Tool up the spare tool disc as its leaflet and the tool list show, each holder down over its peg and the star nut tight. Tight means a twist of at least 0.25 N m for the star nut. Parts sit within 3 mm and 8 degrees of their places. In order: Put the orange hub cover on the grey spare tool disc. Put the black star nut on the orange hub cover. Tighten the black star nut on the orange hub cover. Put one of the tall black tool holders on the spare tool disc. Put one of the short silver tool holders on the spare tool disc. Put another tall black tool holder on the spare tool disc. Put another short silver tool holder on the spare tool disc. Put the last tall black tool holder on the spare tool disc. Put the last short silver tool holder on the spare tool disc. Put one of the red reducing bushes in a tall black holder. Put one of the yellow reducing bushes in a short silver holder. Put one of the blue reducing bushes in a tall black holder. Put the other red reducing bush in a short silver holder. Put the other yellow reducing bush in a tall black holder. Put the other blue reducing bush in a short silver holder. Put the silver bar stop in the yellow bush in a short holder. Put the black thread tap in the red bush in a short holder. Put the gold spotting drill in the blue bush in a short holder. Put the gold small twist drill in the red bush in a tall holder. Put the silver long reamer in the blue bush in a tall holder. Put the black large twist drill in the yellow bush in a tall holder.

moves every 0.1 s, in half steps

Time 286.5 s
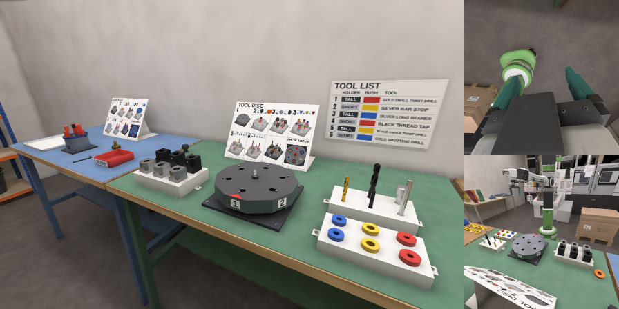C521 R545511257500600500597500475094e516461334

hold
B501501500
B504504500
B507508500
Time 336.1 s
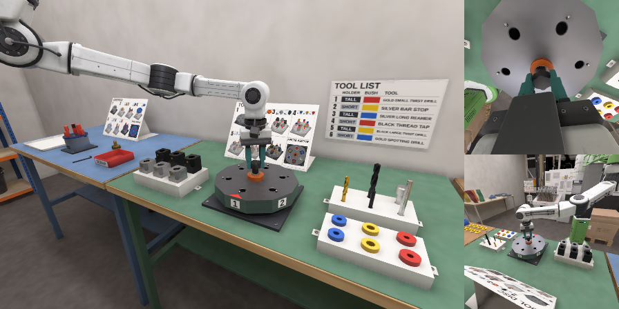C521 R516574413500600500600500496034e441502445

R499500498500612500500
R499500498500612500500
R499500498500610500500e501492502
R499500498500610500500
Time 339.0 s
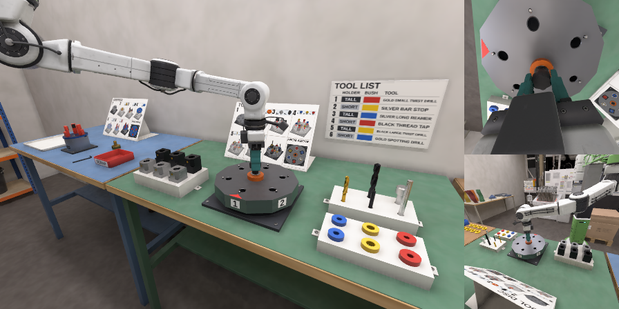C521 R516574413500600500501500600041e442498445

hold
hold
R500498500500494500500
R500498500500464500500e502496499
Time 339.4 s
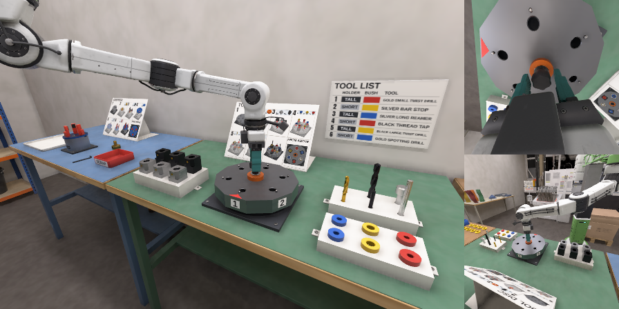C521 R516574413500600500499500600050e442498445

R500500500500430500500
R499500498500406500500
R499500498501396502500e500500497
R500498500500390500500
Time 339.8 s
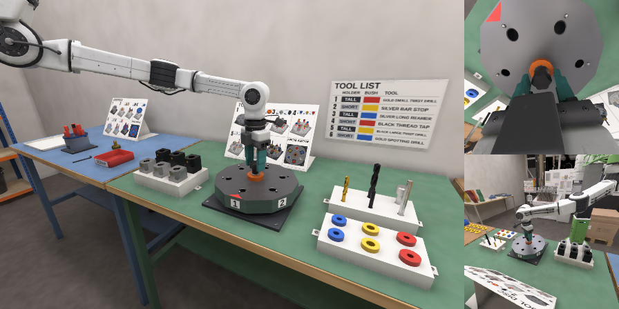C521 R516574413500600500448500585050e442499445

R500498500500388500500
R500500500500390500500e502500499
R499500498500390500500
R499500498500388500500
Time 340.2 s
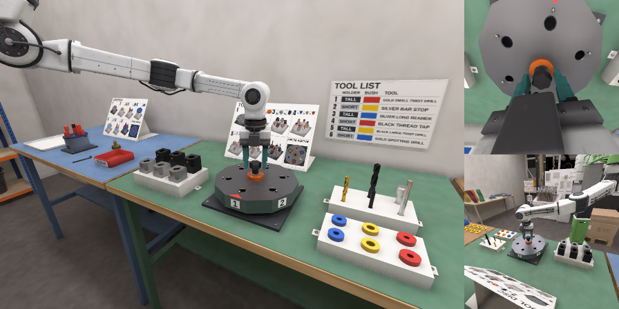C521 R516574413500600500400500509050e442499445

R500500500500388500500
R500500500501390502500e500498497
R500498500500390500500
R500498500500388500500
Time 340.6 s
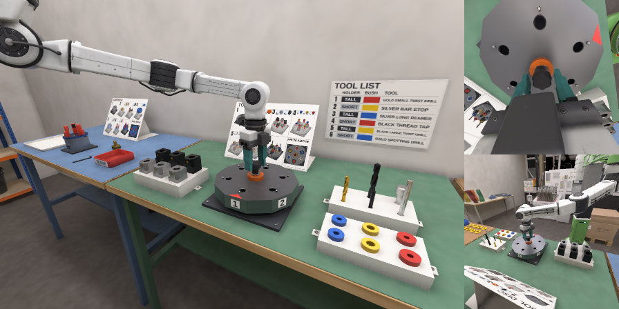C521 R517574413500600500427500432050e442499445

R498500501500388500500e500502500
R500500500500390500500
R500498500500390500500
R499500498500390500500
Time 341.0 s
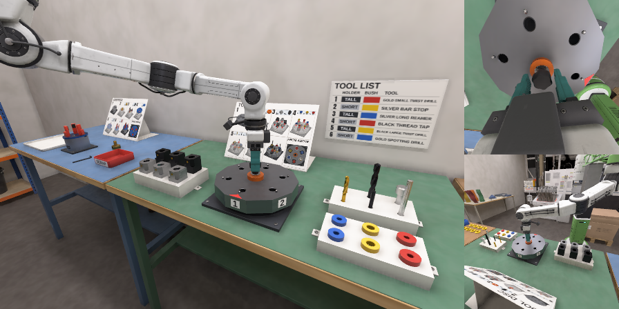C521 R516574413500600500501500400050e442501445

R500498500500388500500e500500500
R500500500500388500500
R500500500500390500500
R499500498500390500500e500504500
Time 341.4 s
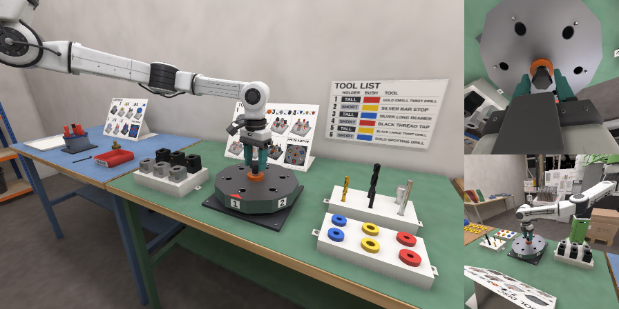C521 R516574413500600500575500434050e441502445

R500500500500388500500
R500498500500388500500
R499500498500392500500e499504498
R500500500500400500500
